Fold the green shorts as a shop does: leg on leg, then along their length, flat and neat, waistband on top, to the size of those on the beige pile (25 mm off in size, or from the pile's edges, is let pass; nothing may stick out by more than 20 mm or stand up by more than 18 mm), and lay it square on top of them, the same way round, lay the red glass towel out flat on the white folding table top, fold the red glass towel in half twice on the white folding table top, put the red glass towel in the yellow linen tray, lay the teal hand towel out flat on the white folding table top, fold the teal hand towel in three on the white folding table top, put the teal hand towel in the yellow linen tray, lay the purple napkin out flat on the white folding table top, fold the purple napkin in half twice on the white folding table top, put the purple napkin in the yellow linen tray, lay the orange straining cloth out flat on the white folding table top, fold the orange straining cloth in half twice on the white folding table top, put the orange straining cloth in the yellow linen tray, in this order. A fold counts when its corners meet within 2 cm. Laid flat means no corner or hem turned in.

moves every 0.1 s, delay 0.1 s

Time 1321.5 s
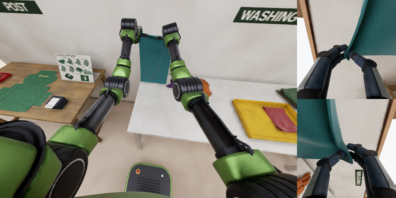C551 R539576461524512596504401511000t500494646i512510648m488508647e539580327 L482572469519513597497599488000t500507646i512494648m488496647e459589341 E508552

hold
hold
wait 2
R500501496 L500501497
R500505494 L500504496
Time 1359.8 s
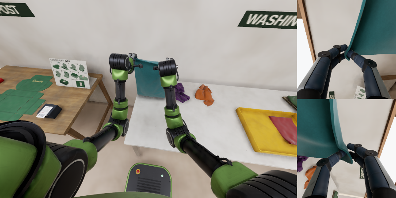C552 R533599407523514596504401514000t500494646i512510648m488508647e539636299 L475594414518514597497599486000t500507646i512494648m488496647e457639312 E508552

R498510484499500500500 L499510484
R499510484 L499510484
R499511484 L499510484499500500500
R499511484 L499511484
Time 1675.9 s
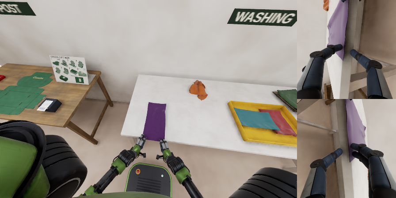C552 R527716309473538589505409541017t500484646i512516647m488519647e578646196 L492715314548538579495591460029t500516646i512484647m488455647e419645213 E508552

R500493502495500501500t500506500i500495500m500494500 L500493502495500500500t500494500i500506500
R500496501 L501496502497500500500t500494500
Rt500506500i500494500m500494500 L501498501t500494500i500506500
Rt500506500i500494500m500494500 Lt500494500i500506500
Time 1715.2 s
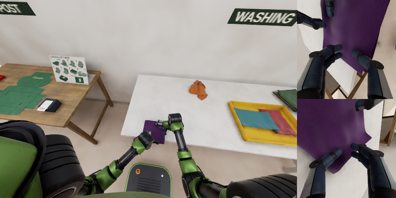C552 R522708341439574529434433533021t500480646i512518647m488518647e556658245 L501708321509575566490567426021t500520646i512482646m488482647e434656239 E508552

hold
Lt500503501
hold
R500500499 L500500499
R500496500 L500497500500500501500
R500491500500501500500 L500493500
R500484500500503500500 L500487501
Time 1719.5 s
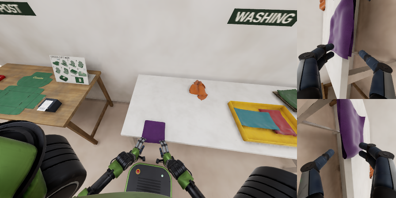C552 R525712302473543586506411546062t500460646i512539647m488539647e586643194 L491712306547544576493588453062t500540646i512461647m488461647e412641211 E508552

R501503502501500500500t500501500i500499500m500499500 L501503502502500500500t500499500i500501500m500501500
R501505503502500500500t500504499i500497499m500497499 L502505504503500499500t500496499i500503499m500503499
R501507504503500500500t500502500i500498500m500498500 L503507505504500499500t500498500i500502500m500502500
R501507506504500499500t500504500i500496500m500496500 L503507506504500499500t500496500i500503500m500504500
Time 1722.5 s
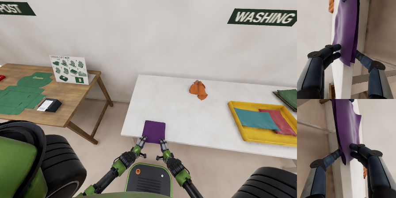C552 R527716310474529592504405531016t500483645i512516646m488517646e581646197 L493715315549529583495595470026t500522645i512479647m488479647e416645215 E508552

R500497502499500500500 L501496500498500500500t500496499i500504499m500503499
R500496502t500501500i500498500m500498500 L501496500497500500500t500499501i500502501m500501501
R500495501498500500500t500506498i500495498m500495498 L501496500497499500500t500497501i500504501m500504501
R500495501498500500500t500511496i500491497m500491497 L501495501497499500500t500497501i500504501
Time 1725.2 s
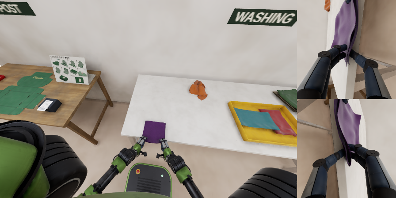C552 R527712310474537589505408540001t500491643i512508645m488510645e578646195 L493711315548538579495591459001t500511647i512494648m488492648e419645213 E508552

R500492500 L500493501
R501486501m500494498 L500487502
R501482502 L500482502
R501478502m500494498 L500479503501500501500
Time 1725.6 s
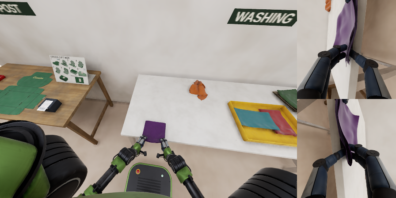C552 R527708311474537589505408540001t500491643i512509645m488509645e579645194 L493708315548538579495591459001t500511647i512494648m488492648e419644212 E508552

R500477503t500507498 L500479504
R501478504 L500479505
R501479506501501500500m500494498 L501479507
R501479508t500507497i500493498m500493498 L501479508
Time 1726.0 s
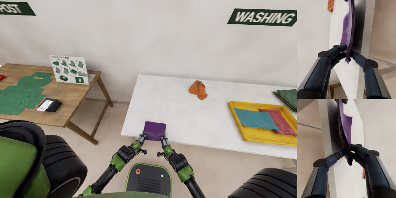C552 R527701312474538589505409540000t500492643i512509645m488509645e578645193 L493701317548538579494591460001t500511647i512494648m488492648e419644211 E508552

R501480509501500500500 L502480509501500500500
R502480511501500500500t500508497i500492497 L501481510
R502481512m500492497 L502481511
R502482512501500500500 L501481512501500499500
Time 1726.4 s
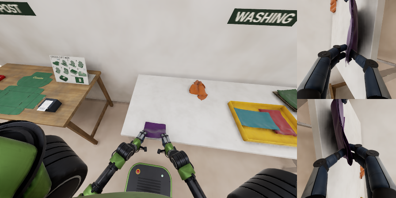C552 R528694315474537589505408539000t500491643i512509646m488509646e576645193 L494694320548537580494592461001t500511647i512494648m488492648e421644211 E508552

R502482512 L502481513
R502483513501500500500i500492497 L502482514
R502483514 L502482514501500500500
R502484515501500500500 L502483515
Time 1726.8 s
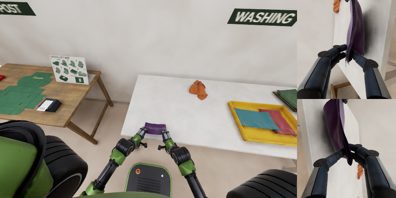C552 R528688319474536590505408538000t500491644i512509646m488509646e573647195 L494688324548536580495592461001t500511647i512494648m488492649e424646212 E508552

R502484515 L502484515501500500500
R502484516 L502485516
R502484516 L502485516501500500500
R502485516501500500500 L502485517
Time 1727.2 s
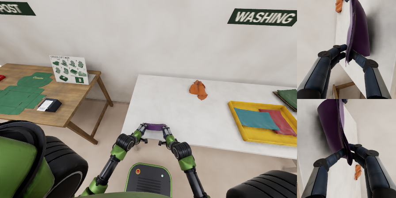C552 R529682325474535590505408538000t500491644i512509646m488509646e569649198 L495682330548536580495592462001t500511647i512494648m488492649e428648215 E508552

R503485517 L502485517
R502486517 L502486517
R502486517 L502486517
R502486517 L502487517
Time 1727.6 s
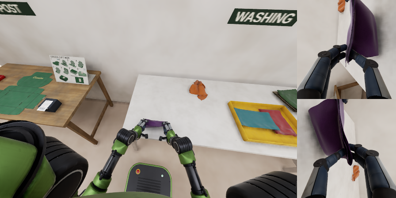C552 R530677331474534590505407537000t500491644i512509646m488509646e566651203 L496677336548535580495593463001t500511647i512494648m488492649e432651219 E508552

R502486517 L503486517
R502487518 L503487518
R503487518 L503487518
R503488518 L503488518
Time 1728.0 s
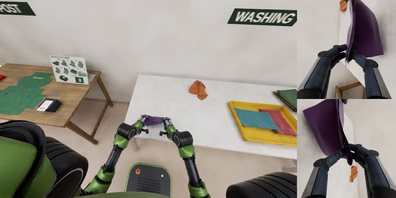C552 R530672337474534590505407537000t500491644i512509646m488509646e563654209 L497672342548535580495593463001t500511647i512494648m488492649e436654225 E508552

R503488518 L503488518
R502488518 L503488518
R502488518 L502488518
R502488518 L502488518
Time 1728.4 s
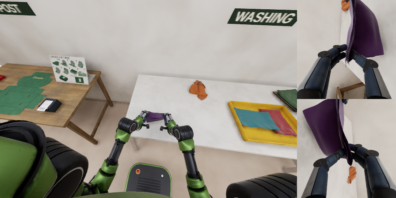C552 R531668343474534590505407537000t500491644i512509646m488509646e561656217 L498668348548535580495593463001t500511647i512494648m488492649e440656232 E508552

R503488518 L502489518
R503488518 L503488518
R502488518 L502488518
R502488519 L502488518
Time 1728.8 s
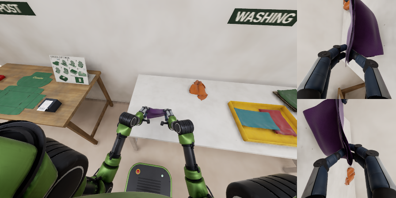C552 R532664350474534590505407537000t500491644i512509646m488509646e559657224 L498665355548535580495593463001t500511647i512494648m488492649e443657239 E508552

R502488518 L502488518
R503488518 L502488518
R503488518 L502488518
R504488518 L502488518
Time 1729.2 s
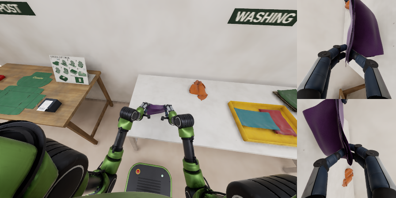C552 R533660357474534590505407537000t500491644i512509646m488509646e558658233 L499661362548535580495593463001t500511647i512494648m488492649e446658247 E508552

R503488518 L503488518
R503488518 L503488518
R502488518 L503488518
R502488518 L502488518
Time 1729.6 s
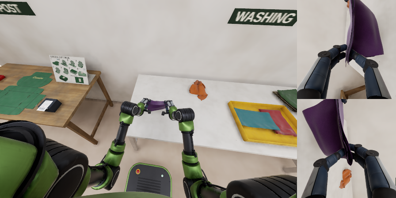C552 R534657363474534590505407537000t500491644i512509646m488509646e557658241 L500657368548535580495593463001t500511647i512494648m488492649e449658255 E508552

R502488517 L502489518
R502490515 L502491515
R502493511 L502493511
R501495506 L501495506
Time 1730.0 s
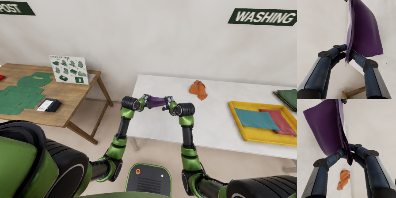C552 R535653369474534590505407537000t500491644i512509646m488509646e557657248 L501654374548535580495593462001t500511647i512494648m488492649e452658262 E508552

L500497502
hold
hold
hold
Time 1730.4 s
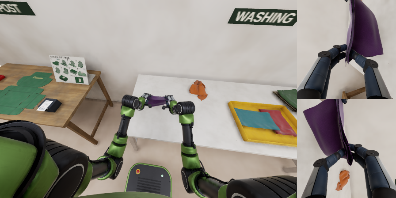C552 R535652370474534590505407537000t500491644i512509646m488509646e556657251 L501653376548535580495593463001t500511647i512494648m488492649e452657264 E508552

hold
hold
L500499498
R500499498
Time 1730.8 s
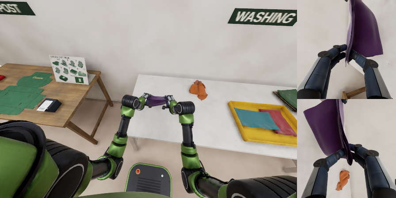C552 R535652371474534590505407537000t500491644i512509646m488509646e556657251 L501653376548535580495593463001t500511647i512494648m488492649e452657264 E508552

hold
hold
hold
hold
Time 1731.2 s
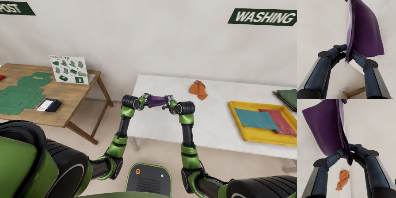C552 R535652370474534590505407537000t500491644i512509646m488509646e556657250 L501653375548535580495593463001t500511647i512494648m488492649e452657264 E508552

hold
B500497500
B500492500
B500486500
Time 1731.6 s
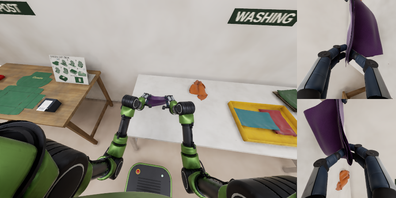C552 R535652370474535590505407537000t500491644i512509646m488509646e557657250 L501653375548535580495593463001t500511647i512494648m488492649e453657264 E508552

B500481500
B500475500
B501469500
B501464500
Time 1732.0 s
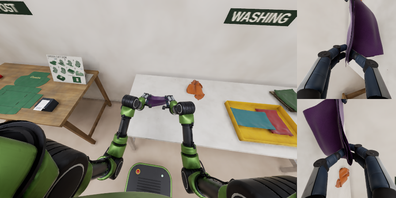C552 R538651371474534590505407537000t500491644i512509646m488509646e558656251 L504651376549535580495593463001t500511647i512494648m488492649e453656265 E508552

B500460500
B500455500
B501450501
B501446501
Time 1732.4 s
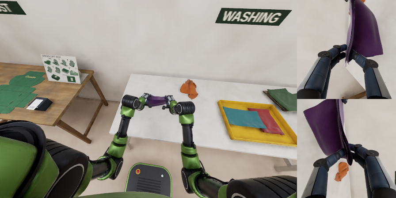C552 R538652369473534590505407537000t500491644i512509646m488509646e558657250 L504652374548535581495593463001t500511647i512494648m488492649e453657263 E508552

B501443500
B501439500
B501436500
B500433500
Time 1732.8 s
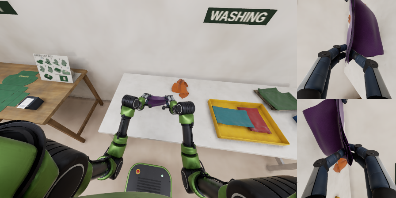C552 R540655371474535590505407537000t500491644i512509646m488509646e557660251 L505655376549535580495593463001t500511647i512494648m488492649e453660265 E508552

B500431500
B501430501
B501428501
B501427500
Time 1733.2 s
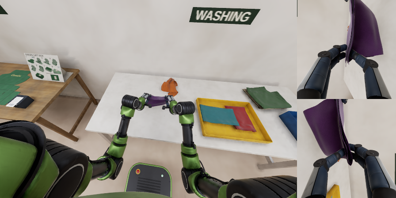C552 R540652367475534590506407537000t500491644i512509646m488509646e556657248 L506652373549535580495593463001t500511647i512494648m488492649e452657263 E508552

B501427500
B501427500
B501427500
B501428500
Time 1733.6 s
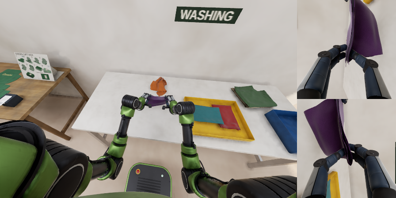C551 R536653370474534590505407537000t500491644i512509646m488509646e553658250 L502653375548535580495593463001t500511647i512494648m488492649e449658264 E508552

B501429501
B501431501
B501434500
B500436500
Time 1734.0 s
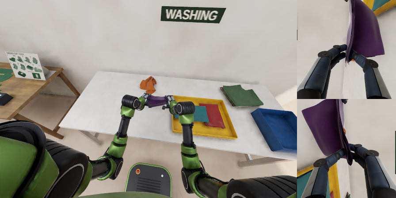C552 R537656369473534590505407537000t500491644i512509646m488509646e555661250 L502657374548535581495593463001t500511647i512494648m488492649e450661263 E508552

B500439500
B501442500
B501446500
B501451501
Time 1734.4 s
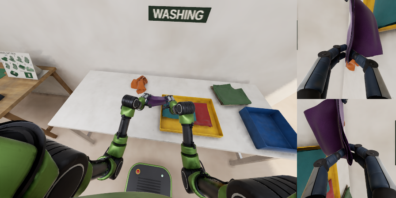C552 R540652368475534590506407537000t500491644i512509646m488509646e557657248 L506652373549535580494593463001t500511647i512494648m488492649e453657263 E508552

B501455500
B501459500
B500464500
B500470500
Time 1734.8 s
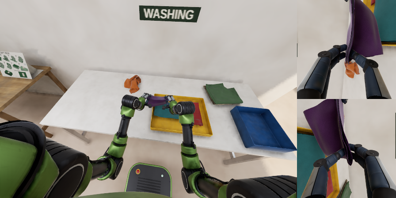C552 R535653370474534590505407537000t500491644i512509646m488509646e554658250 L501653375548535580495593463001t500511647i512494648m488492649e450658264 E508552

B500475500
B500481500
B500486500
B500492500
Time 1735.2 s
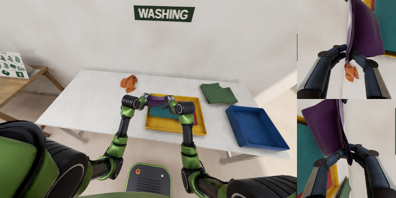C552 R533649371474534590506407537000t500491644i512509646m488509646e552654252 L499649377548535580494593463001t500511647i512494648m488492649e448654266 E508552

hold
hold
hold
hold
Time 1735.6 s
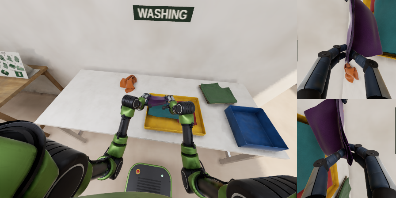C552 R532651370475534590506407537000t500491644i512509646m488509646e552656249 L498651375549535580494593463001t500511647i512494648m488492649e448656264 E508552

hold
hold
hold
hold
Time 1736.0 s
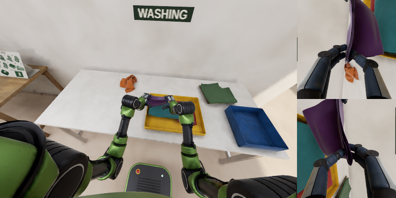C552 R533649372474534590505407537000t500491644i512509646m488509646e553654251 L499650377548535580495593463001t500511647i512494648m488492649e449654266 E508552

hold
hold
R501499502 L501499502
R502499505 L502499505
